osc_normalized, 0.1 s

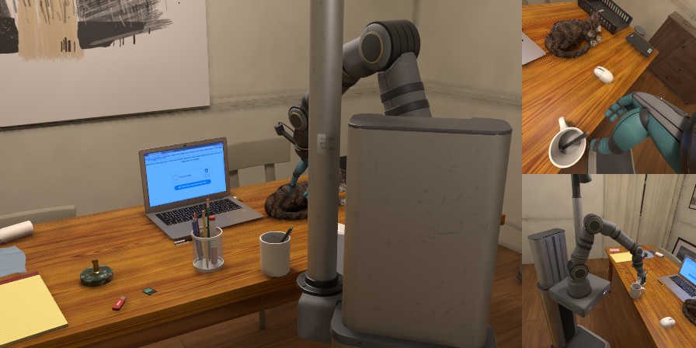R 342 292 212, -19 40 -90, 72 -56 -40, 43, tips 13 11 105, 17 67 105, 3 67 105. Camera -903 6 658, 91 28 -30, 29 -96 -2

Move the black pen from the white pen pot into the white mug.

[0.000, 0.000, 0.000, 0.000, 0.000, 0.000, -0.07, 0.000, 0.000, 0.000, 0.000, 0.000, 0.000, 0.000, 0.000, 0.000]
